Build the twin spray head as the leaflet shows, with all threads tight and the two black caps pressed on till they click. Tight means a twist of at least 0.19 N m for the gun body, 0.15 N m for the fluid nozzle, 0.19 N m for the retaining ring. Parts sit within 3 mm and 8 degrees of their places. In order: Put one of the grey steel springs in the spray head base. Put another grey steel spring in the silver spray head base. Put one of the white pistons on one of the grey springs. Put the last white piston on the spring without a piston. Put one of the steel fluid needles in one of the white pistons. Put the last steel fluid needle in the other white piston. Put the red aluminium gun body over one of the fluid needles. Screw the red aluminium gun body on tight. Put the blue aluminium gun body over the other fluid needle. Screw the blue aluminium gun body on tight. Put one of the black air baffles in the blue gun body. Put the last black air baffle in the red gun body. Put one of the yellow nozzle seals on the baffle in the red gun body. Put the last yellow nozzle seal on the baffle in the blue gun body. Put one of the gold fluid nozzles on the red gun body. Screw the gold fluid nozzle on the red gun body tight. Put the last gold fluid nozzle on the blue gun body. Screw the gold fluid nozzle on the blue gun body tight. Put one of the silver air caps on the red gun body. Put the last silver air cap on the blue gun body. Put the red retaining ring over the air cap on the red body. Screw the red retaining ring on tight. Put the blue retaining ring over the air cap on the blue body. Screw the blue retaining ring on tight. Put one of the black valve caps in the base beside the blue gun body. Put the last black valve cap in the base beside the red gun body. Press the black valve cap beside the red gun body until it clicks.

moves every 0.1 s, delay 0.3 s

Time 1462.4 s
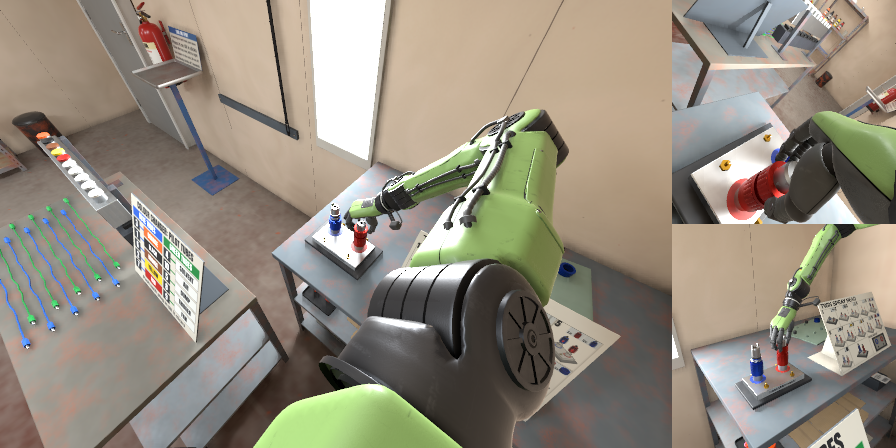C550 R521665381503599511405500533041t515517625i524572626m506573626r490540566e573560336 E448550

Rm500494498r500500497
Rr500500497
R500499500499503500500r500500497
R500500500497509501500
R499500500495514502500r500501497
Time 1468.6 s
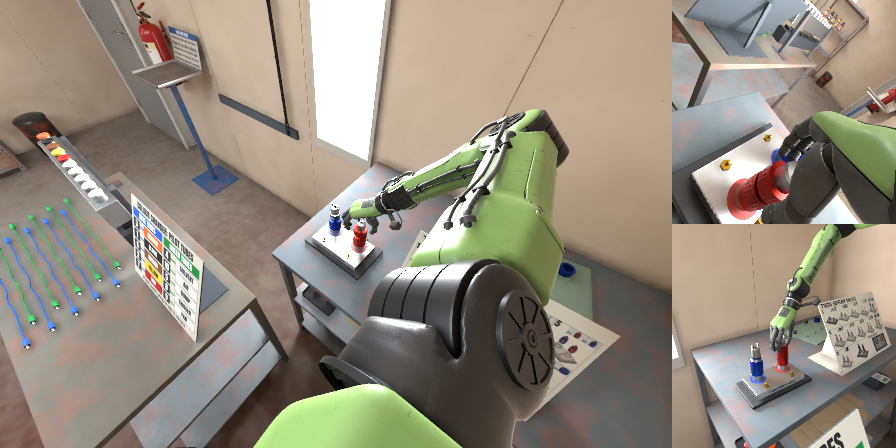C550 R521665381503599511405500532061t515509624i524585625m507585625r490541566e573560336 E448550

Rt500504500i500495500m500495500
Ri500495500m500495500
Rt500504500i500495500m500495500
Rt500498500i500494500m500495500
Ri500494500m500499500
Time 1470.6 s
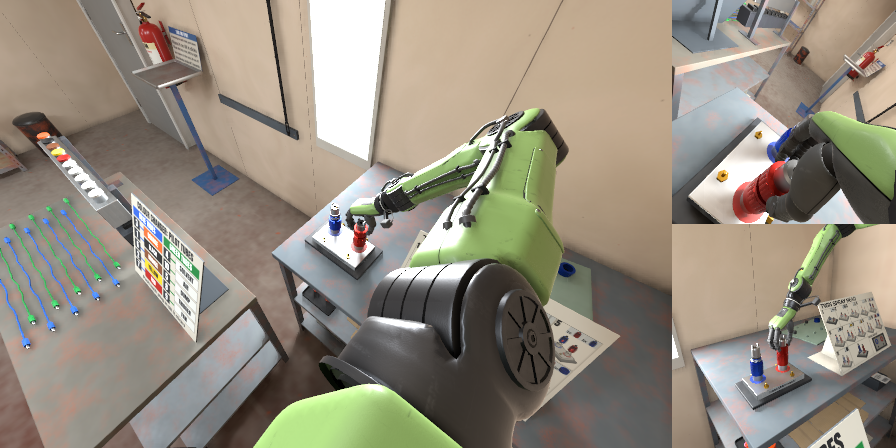C550 R520665382501600500418501557038t514518624i524571625m506573625r490541558e572560337 E448550

R500502499502517498500
R500501499502517499500
R501500499500516500500t505512498
R502500499499516501500
R502500499499517501500t507512499
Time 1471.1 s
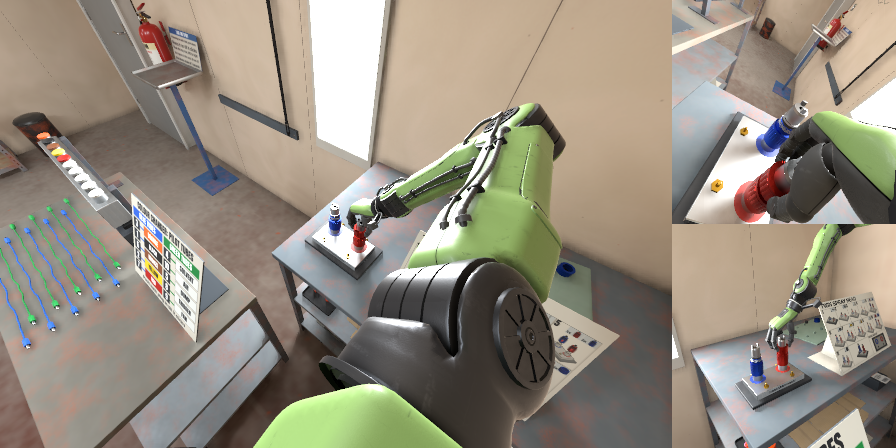C550 R520665382501600499438501578038t513518624i524570625m506572625r489543555e571558338 E448550

R501499499500517501500
R501500499500517501500
R502500500500516502500
R503500500500516504500t503510498m499491498
R504500500500517507500
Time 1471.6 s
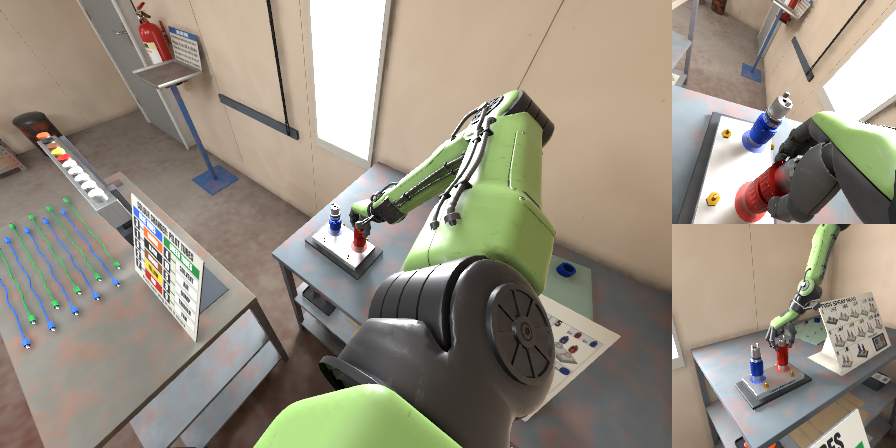C550 R521665382500600499463501593038t513519624i525570626m506574625r489543555e566555341 E448550

R505500500500514506500
R505500500500508503500
Rt501505499i499497499m500495499
Rt499501500i500499500m501500500
Rt499499500i500501500m500502500
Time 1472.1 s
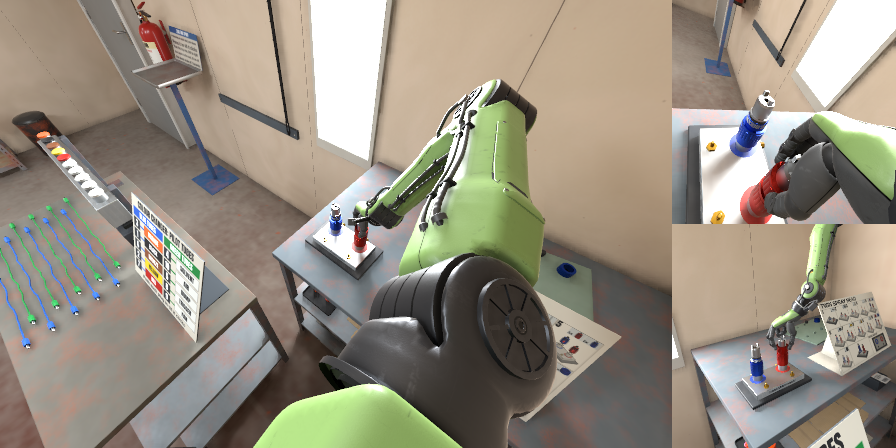C550 R521665382491600500488499599036t517521624i525570625m506574626r489543555e561553343 E448550

Rt499498500i500502500m500503500
Rt499497500i500503500m500504500
Rt499492500i499510500m500507500r500499503
R499500500t498491500i499514499m500508499r501498506
Ri499510499r501497507
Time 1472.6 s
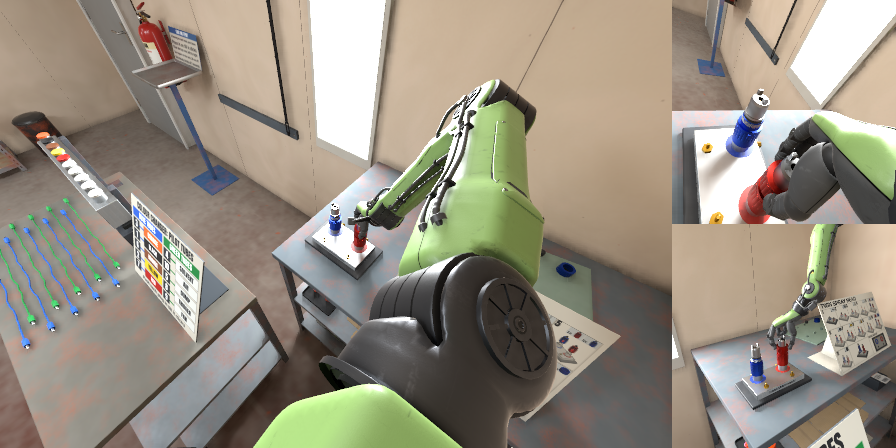C550 R521665382490600500491499600041t518519624i525573626m507577626r489543555e560553344 E448550

Ri499503500m500502500r500499506
Rr500500504
R500500499500496498500r500500503
R499500499500490494500i500499500
R498500500500486493500
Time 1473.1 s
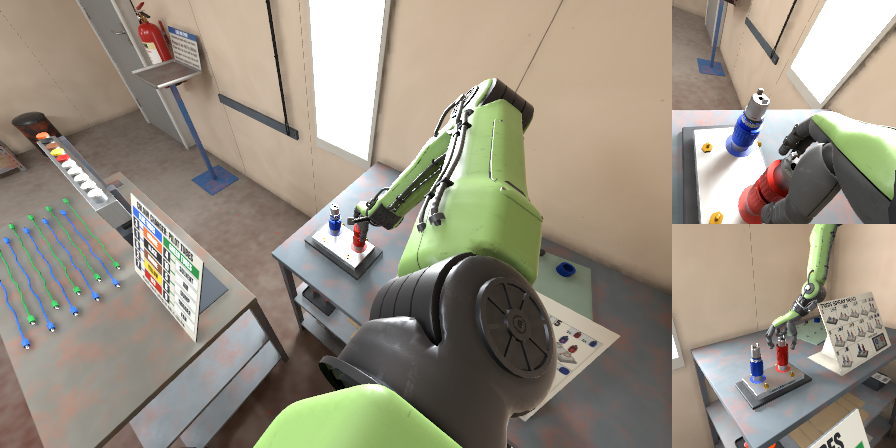C550 R521665382490600500491499600061t516509624i524586625m507585625r490540563e560553344 E448550

R498499500500484494500
R500499500499484497500
R501500500499484499500
R501500500500484500500
R500501499501484499500
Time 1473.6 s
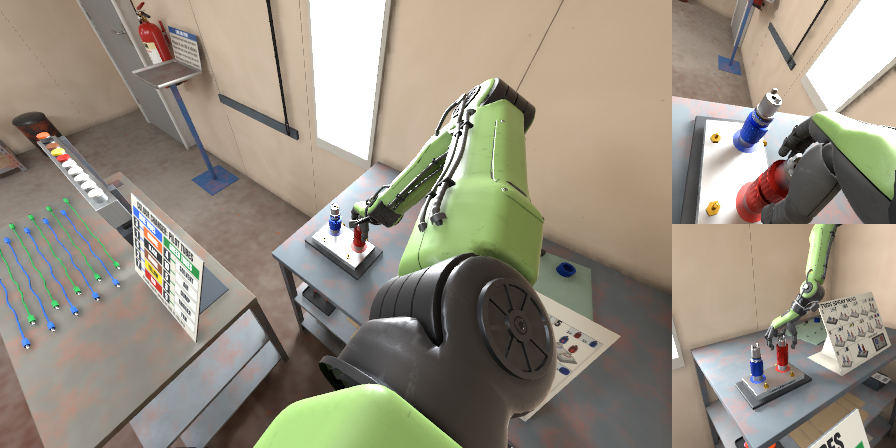C550 R521665382499600499474500596061t515509624i524585626m507585626r490540566e561553343 E448550

R499501499501484499500
R499501500501484499500
R499501500499484500500
R501500500498485501500
R501499500498485502500
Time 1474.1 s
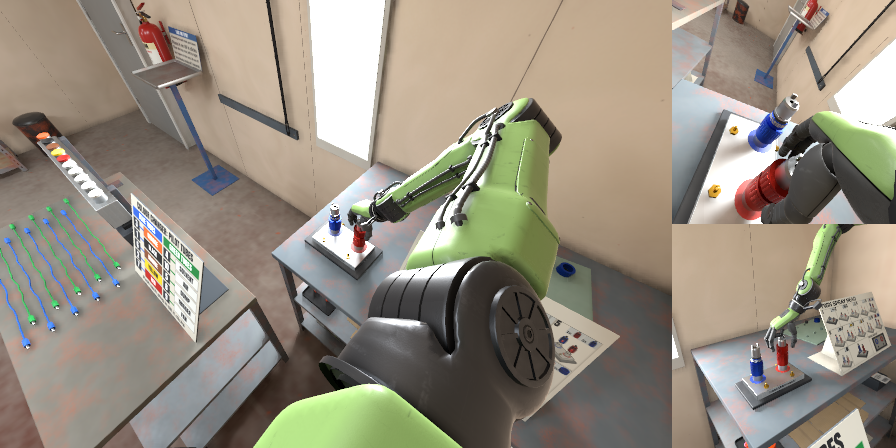C550 R521666382501600499447501585061t515509624i524585626m507585626r490540566e570558338 E448550

R500498500500484502500
R500498499502484500500
R500498499503484499500
R499498499504484498500
R499498499505484498500
